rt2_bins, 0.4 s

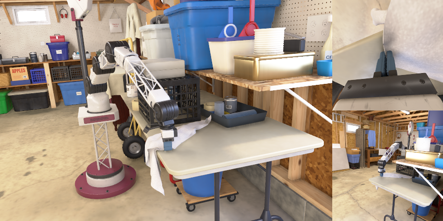R 304 -1141 756, 0 4 -100, 18 98 4, 3. Camera -3 -2274 1270, 25 93 -27, 96 -28 -6

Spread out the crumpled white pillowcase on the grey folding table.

0 128 141 140 121 125 135 239
